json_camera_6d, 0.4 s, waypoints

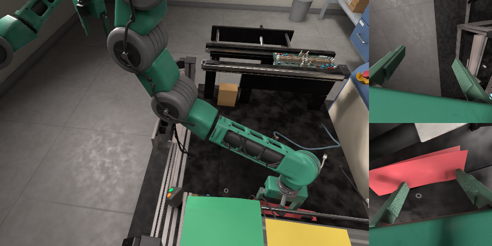R 307 279 797, 0 67 74, -98 -16 14, 104. L -340 -349 927, 2 65 76, 87 37 -34, 104. Base. Camera 1411, 0 -67 -74
{"right": {"position": [0.307, 0.279, 0.797], "rotation": [-0.219, 0.726, -0.652, -0.976, -0.165, 0.145], "gripper": 0.104}, "left": {"position": [-0.340, -0.349, 0.927], "rotation": [0.499, -0.661, 0.560, 0.867, 0.367, -0.337], "gripper": 0.104}, "base": [0.000, 0.000, 0.000]}

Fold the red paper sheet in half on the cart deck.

{"right": {"position": [0.309, 0.292, 0.811], "rotation": [-0.218, 0.727, -0.651, -0.976, -0.163, 0.145], "gripper": 0.104}, "left": {"position": [-0.339, -0.349, 0.927], "rotation": [0.498, -0.662, 0.560, 0.867, 0.367, -0.338], "gripper": 0.104}, "base": [0.000, 0.000, 0.000]}
